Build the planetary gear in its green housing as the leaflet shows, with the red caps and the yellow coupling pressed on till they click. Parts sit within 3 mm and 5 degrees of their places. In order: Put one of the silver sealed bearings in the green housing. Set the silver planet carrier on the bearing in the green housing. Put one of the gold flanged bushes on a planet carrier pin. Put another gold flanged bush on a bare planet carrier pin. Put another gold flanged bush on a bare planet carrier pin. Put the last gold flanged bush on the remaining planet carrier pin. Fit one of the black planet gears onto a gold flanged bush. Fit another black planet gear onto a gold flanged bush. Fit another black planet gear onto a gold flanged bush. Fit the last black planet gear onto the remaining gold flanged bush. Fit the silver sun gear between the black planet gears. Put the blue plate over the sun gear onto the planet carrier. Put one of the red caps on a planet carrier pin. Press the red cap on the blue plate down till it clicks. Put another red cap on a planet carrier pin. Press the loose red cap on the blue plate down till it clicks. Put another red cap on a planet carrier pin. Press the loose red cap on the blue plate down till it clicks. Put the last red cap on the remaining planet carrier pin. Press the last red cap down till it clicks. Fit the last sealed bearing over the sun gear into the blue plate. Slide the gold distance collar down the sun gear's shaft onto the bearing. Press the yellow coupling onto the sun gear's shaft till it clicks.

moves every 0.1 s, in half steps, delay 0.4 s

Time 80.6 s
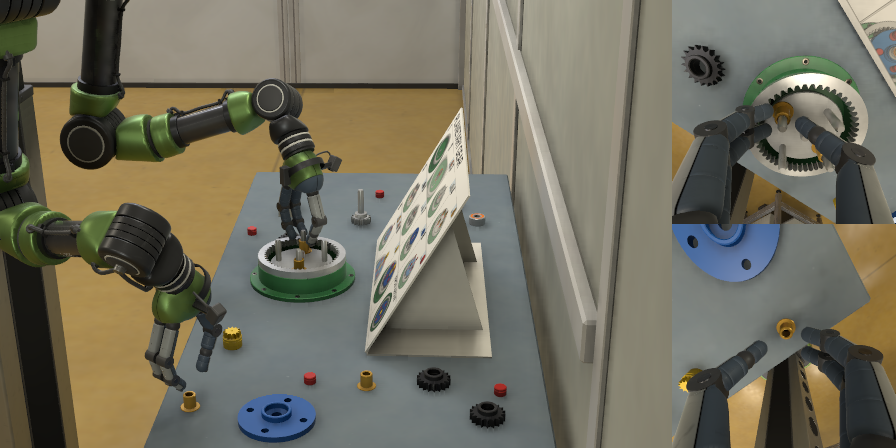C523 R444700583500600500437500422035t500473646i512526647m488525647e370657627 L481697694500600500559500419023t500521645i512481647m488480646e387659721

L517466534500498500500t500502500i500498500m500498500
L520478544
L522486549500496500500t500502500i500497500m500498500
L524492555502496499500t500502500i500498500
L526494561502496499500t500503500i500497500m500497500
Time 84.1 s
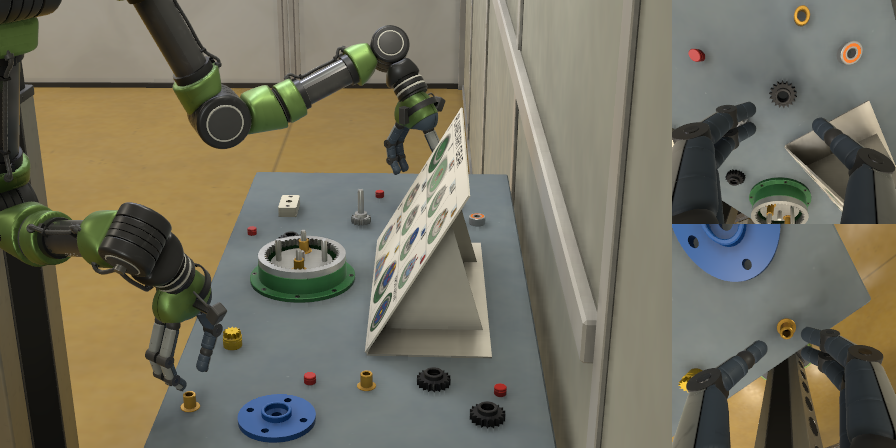C523 R444700584500600500437500422035t500473646i512526647m488525647e370657627 L533687745500600500572500430059t500539646i512463647m488463646e442653730

hold
hold
L497496499
hold
hold
L497498499
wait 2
R499506498
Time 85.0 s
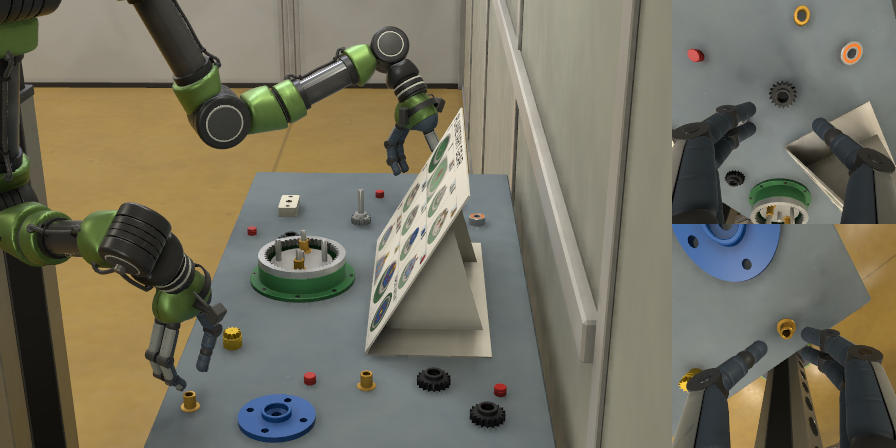C523 R444700584500600500437500422035t500473646i512526647m488525647e370657627 L533687745500600500572500430059t500539646i512463647m488463646e442654730

R501514496
R501520496
R501524496500502500500
R499524498
R499524498
R497524499
R497524499
R497522499
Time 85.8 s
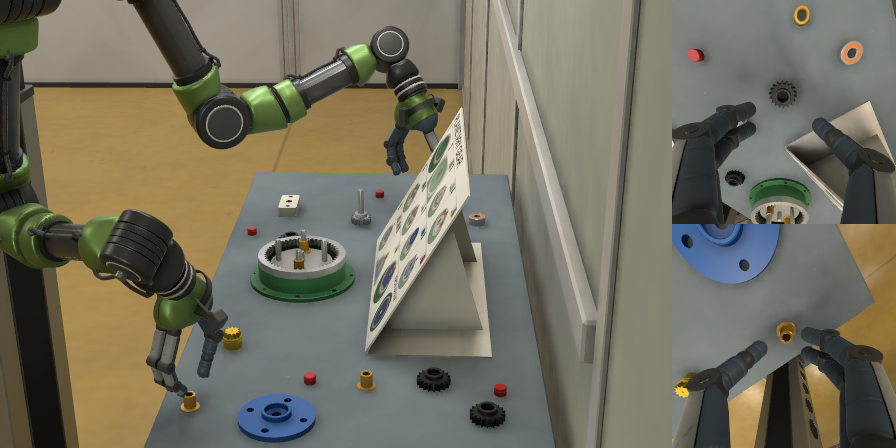C523 R444703583500600500437500423035t500473646i512526647m488525647e370657627 L533687745500600500572500430059t500539646i512463647m488463646e442654730

R498520501
hold
hold
hold
R497500499
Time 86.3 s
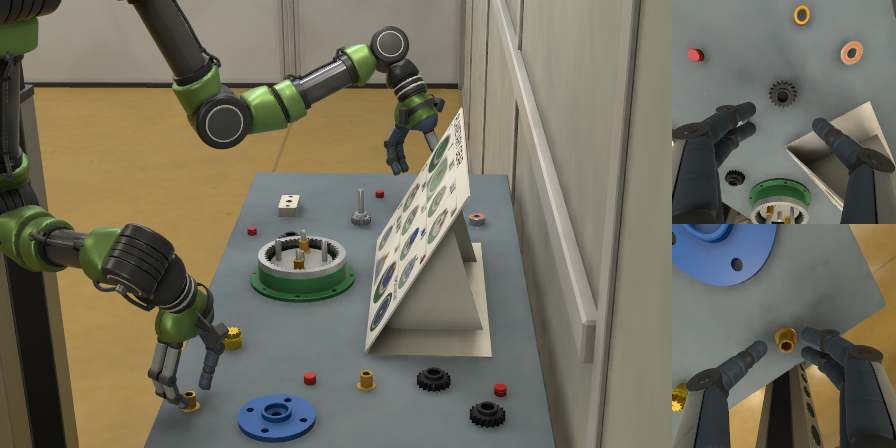C523 R444707583500600500436500423035t500473646i512526647m488525647e369657628 L533687745500600500572500430059t500539646i512463647m488463646e442654730

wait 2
Rt500506500i500494500m500493500
hold
Rt500506500
Rt500506500i500494500m500493500
Rt500506500i500494500m500493500
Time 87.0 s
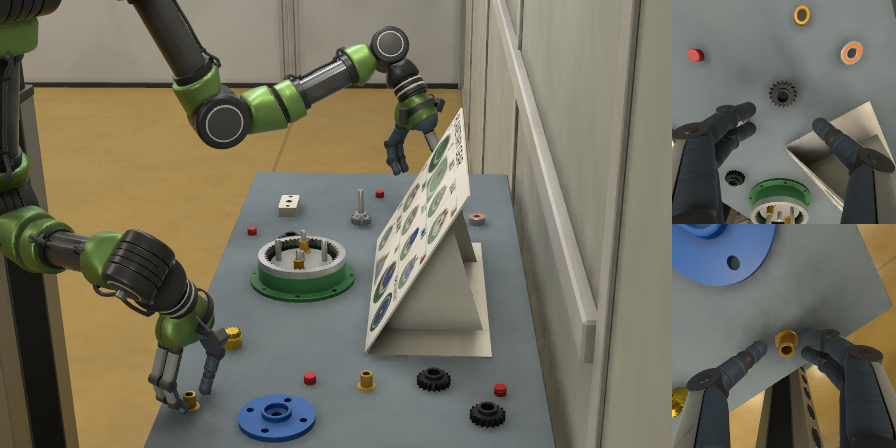C523 R444709583500600500437500423035t500474646i512526647m488525647e369657628 L533687745500600500572500430059t500539646i512463647m488463646e442654730

Rt500506500i500494500m500493500
Rt500506500i500494500m500493500
Rt500506500i500494500m500496499
Rt500501500i500494500m500498499
Rt500500499i500494500
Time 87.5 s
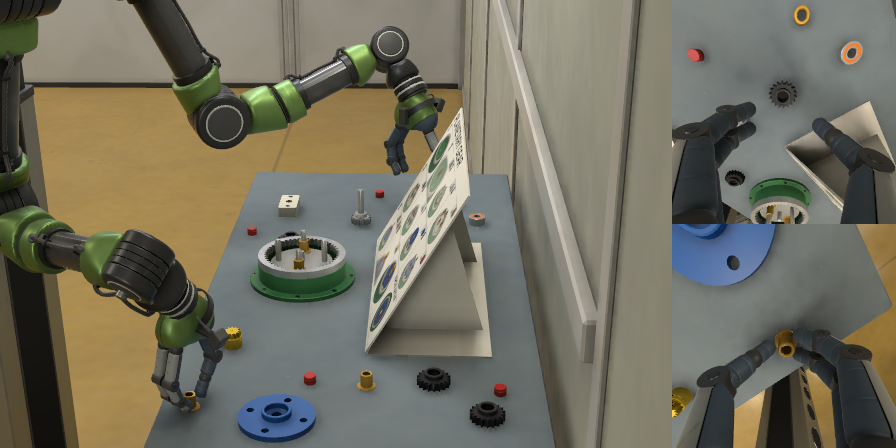C523 R444709583500600500436500423014t500484646i512516647m488514647e369657628 L533687745500600500572500430059t500539646i512463647m488463646e442654730

Rt500505498i500498499m500495498
Rt500509497i500497498m500492498
Rt500510497m500492498
Ri500496498
Rm500492497
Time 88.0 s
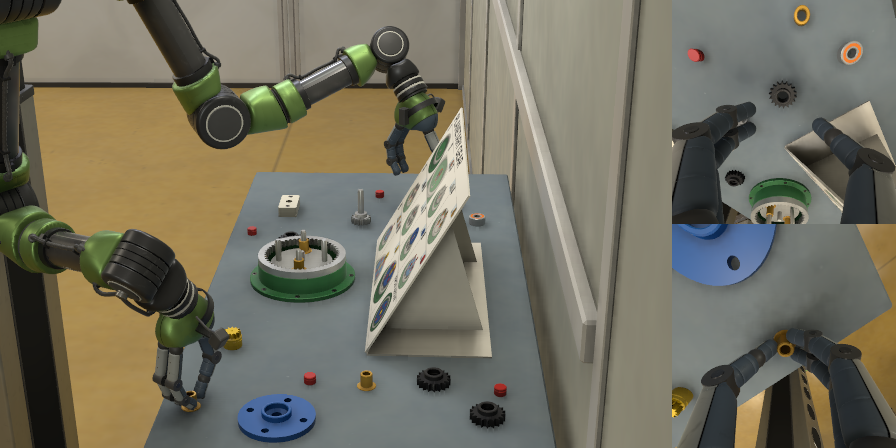C523 R444709583500600500437500423010t500485646i512511648m488513648e369657628 L533687745500600500572500430059t500539646i512463647m488463646e442654730

Ri500495498
hold
R497492499m500491497
R497480499
R497464499
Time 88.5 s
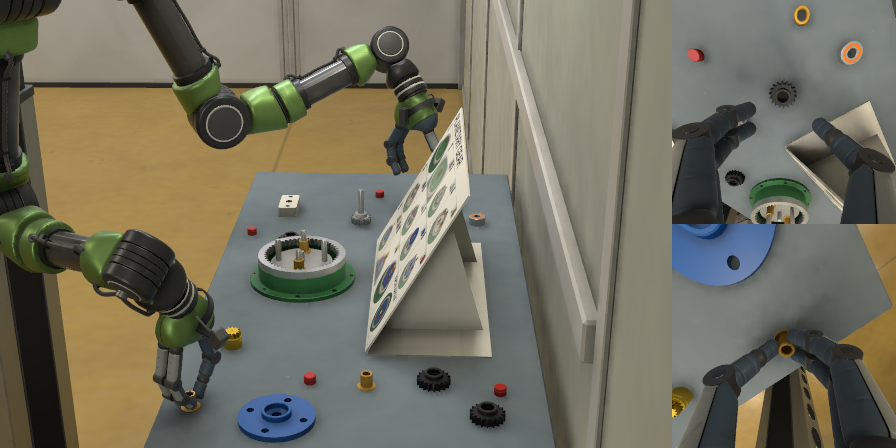C523 R444709583500600500436500423008t500487646i512511647m488513648e369657628 L533687745500600500572500430059t500539646i512463647m488463646e442654730

R497450499i500495498
R498438501t500509497m500491496
R500428500
R501424502m500490496
R501422504500498500500i500494498
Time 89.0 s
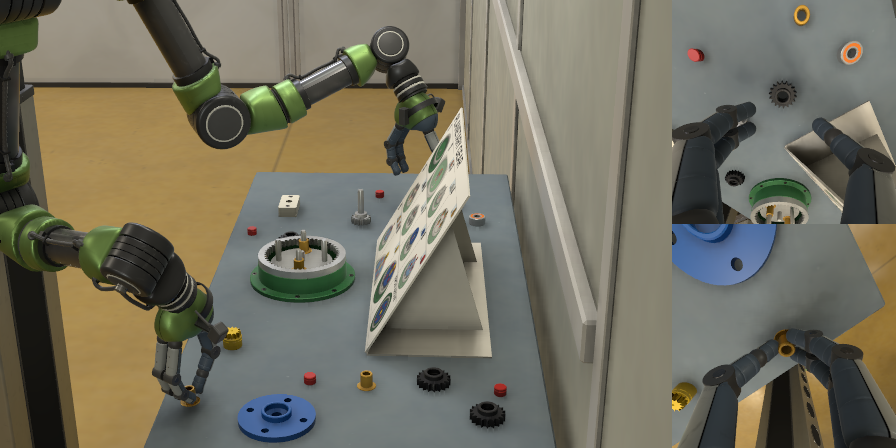C523 R444704583500600500437500423008t500487646i512511647m488513648e369657628 L533687745500600500572500430059t500539646i512463647m488463646e442654730

R504426518500496500500
R508434533500494500500t500509496
R513452553501490502500
R516470567503488501500
R518486579502486499500
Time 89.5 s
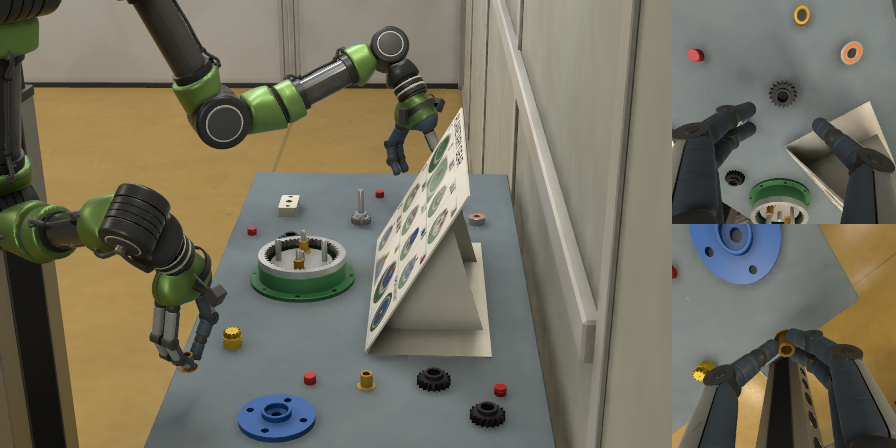C523 R445690584500600499437500422007t500487646i512511647m488513648e371658625 L533687745500600500572500430059t500539646i512463647m488463646e442654730

R520494589502484499500
R521498599502484499500
R521500605502482499500
R523500609502482499500
R521500611502480499500
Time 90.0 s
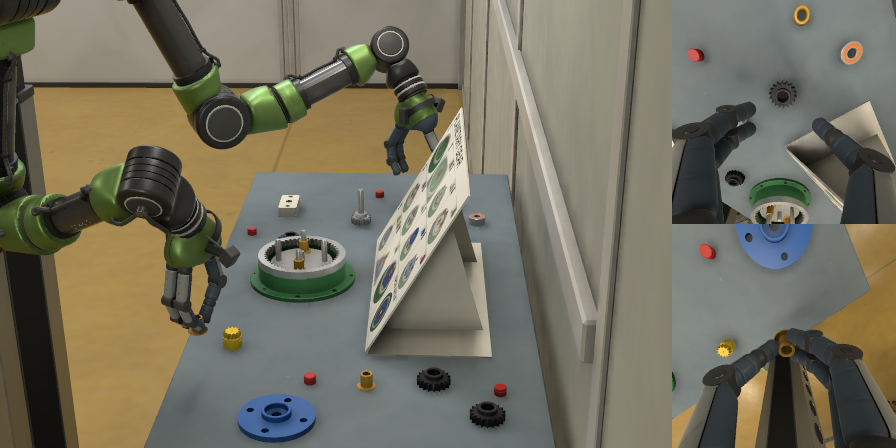C523 R448684597500600499443499418007t500487646i512511647m488513648e367658621 L533687745500600500572500430059t500539646i512463647m488463646e442654730

R522500613502480499500
R522502613502480499500
R525500614502482499500
R527498614502482499500
R526498612502482499500
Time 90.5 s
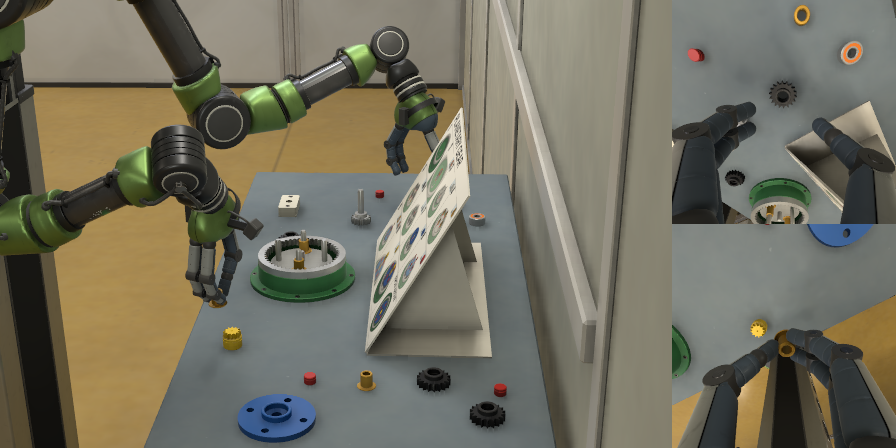C523 R453684618499600499454499411007t500487646i512511647m488513648e365658612 L533687745500600500572500430059t500539646i512463647m488463646e442654730

R525500610502480499500
R525500610502480499500
R525500610502480499500
R525498608502482499500
R523498604502482499500
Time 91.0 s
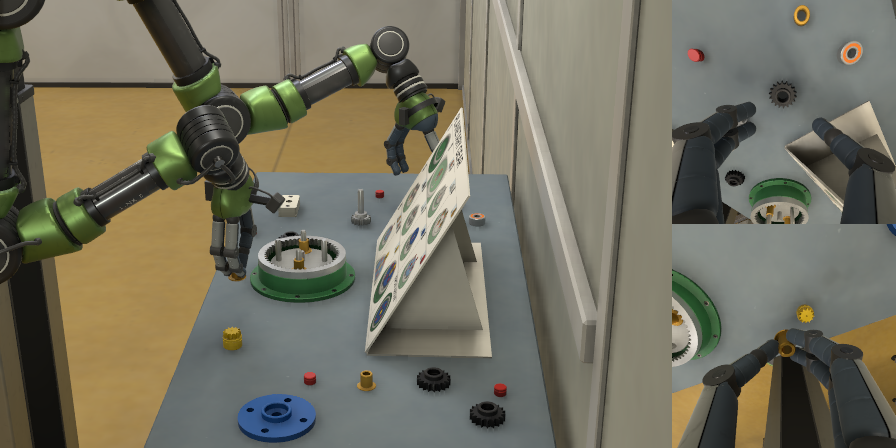C523 R459684640499600499466499406007t500487646i512511647m488513648e375660605 L533687745500600500572500430059t500539646i512463647m488463646e442654730

R522496601502484499500
R521496592502484499500
R520496584502486499500
R518498572502488499500
R514498563502490499500t500508497i500493497m500489496
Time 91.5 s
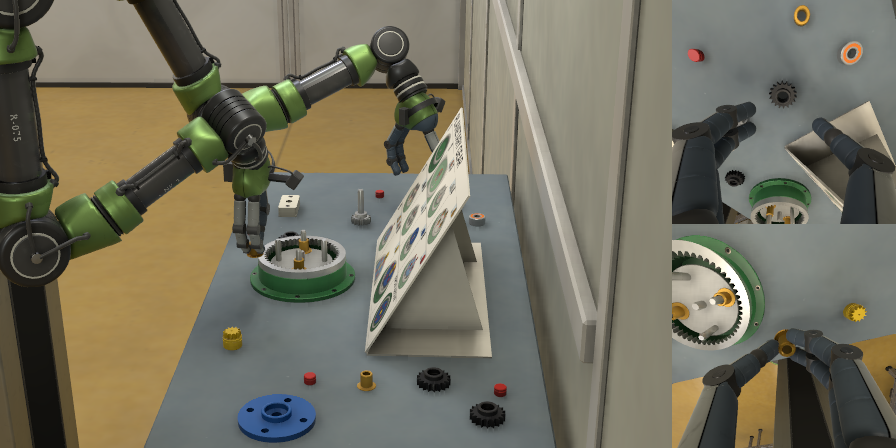C523 R464684661500600499478499402007t500487646i512511647m488513648e389661609 L533687745500600500572500430059t500539646i512463647m488463646e442654730

R510500552502490499500
R510500545502492499500
R508500540502492499500
R507500538502494499500
R507504536502494499500
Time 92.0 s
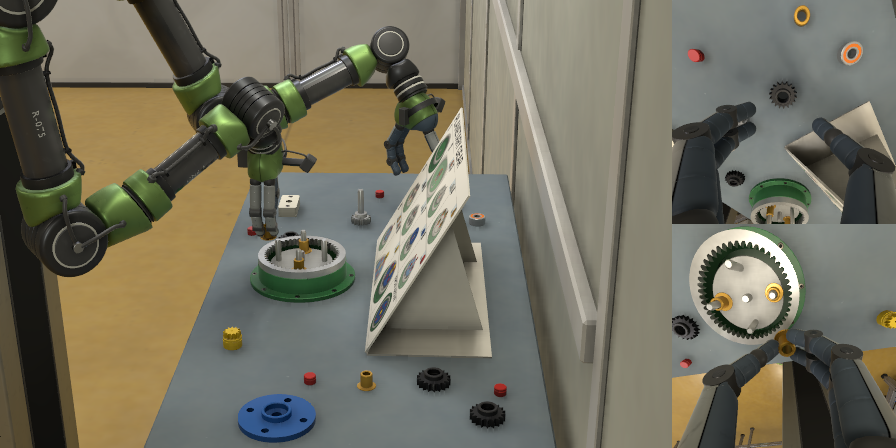C523 R468684676500600499487499401007t500487646i512511647m488512647e399660615 L533688745500600500572500430059t500539646i512463647m488463646e442654730

R505508532502494499500
R503516525
R502518516
R501518508
R499512503
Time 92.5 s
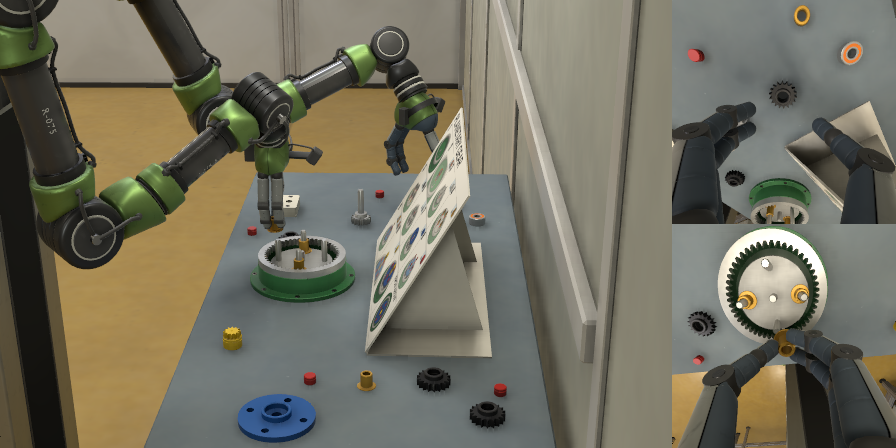C523 R470685684500600500491500400007t500487646i512511646m488512647e403660619 L533687745500600500572500430059t500539646i512463647m488463646e442654730

hold
hold
hold
hold
R499504496
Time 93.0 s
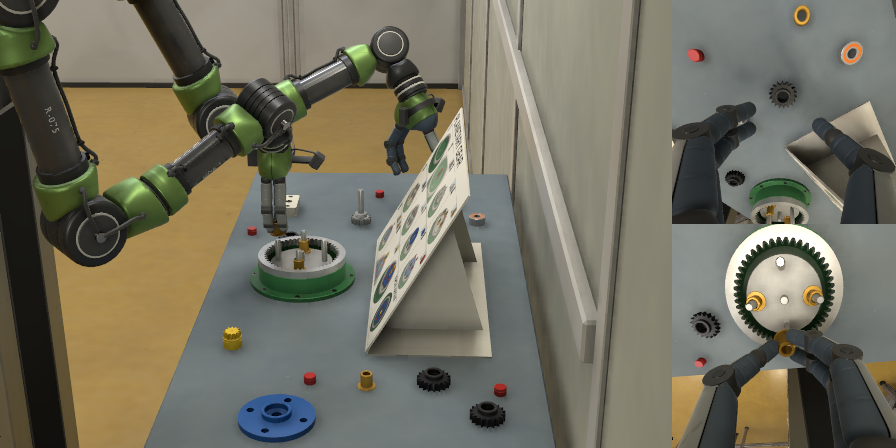C523 R470688686500600500492500400007t500487646i512511646m488512647e403659619 L533687745500600500572500430059t500539646i512463647m488463646e442654730

R498508494
R498514494
R498516494
R496518495
R496520495
R497522497
R497524497
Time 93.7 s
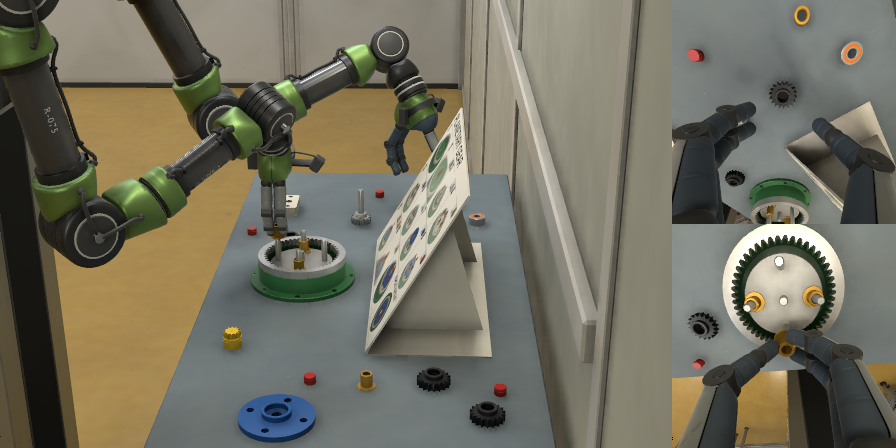C523 R470689686500600500492500400007t500487646i512511646m488512647e403660619 L533687745500600500572500430059t500539646i512463647m488463646e442654730

R497524499
R497524499
R497522499
R497520499
hold
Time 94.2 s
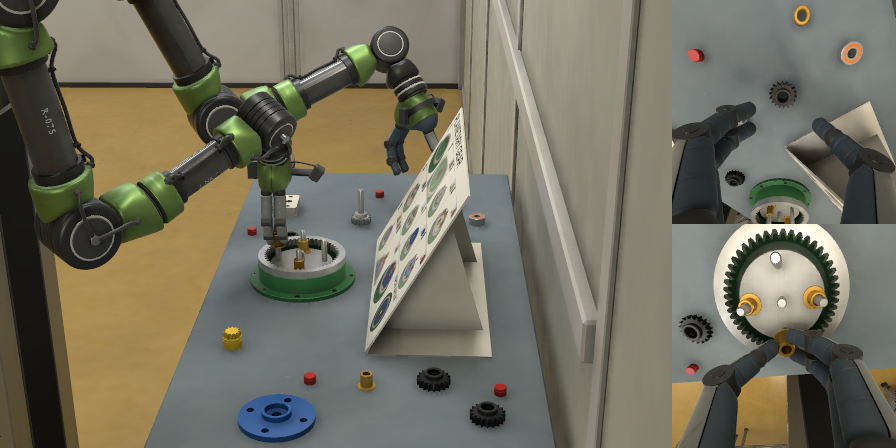C523 R470694686500600500492500400007t500487646i512511646m488512647e401660618 L533687745500600500572500430059t500539646i512463647m488463646e442654730

R497506499
hold
hold
hold
Rt500506498i500495498m500492497
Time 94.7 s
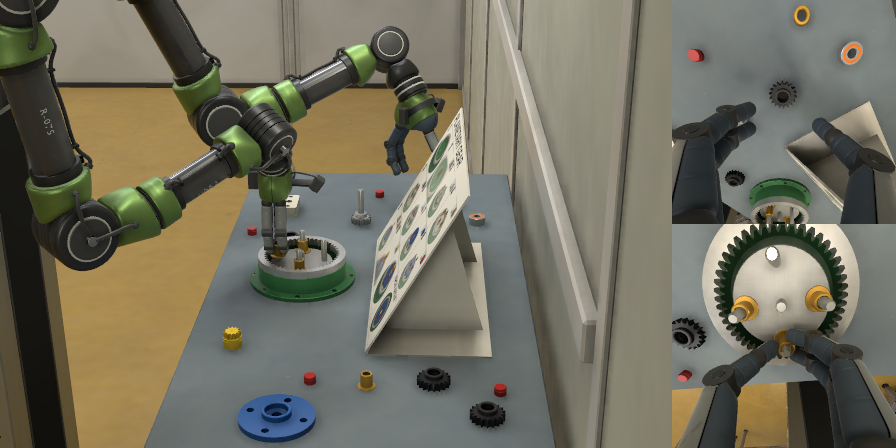C523 R470698686500600500492500400007t500487646i512511646m488512647e401660617 L533687745500600500572500430059t500539646i512463647m488463646e442654730

Rt500502499i500498499m500497499
Rt500499500i500501500m500501500
Rt500498500i500502500m500502500
Rt500497500i500504500m500504500
Rt500496500i500505500m500504500
Rt500494499i500508500m500507499
Rt500496499i500506500m500505499
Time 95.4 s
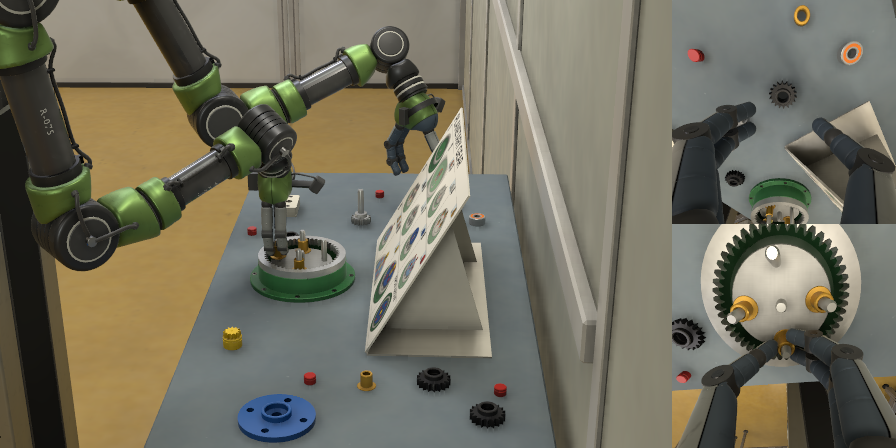C523 R470698686500600500492500400010t500485646i512511647m488513648e401660617 L533688745500600500572500430059t500539646i512463647m488463646e442654730

Rm500503499
Ri500501500
hold
R497490499
R497480499m500499500
